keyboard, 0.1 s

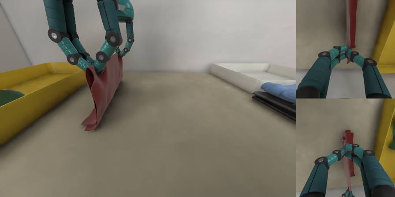R -94 33 189, -6 100 0, -100 -6 0, 0, tips 0 -8 146, 12 5 146, -12 4 147. L -95 32 412, -6 100 0, -100 -6 0, 0, tips 0 9 146, 12 -3 147, -12 -3 147. Base. Head 0 29. Camera 155, 0 48 88, 100 0 0

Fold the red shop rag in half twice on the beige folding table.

R> d5 f3 L> d5 f4 j1
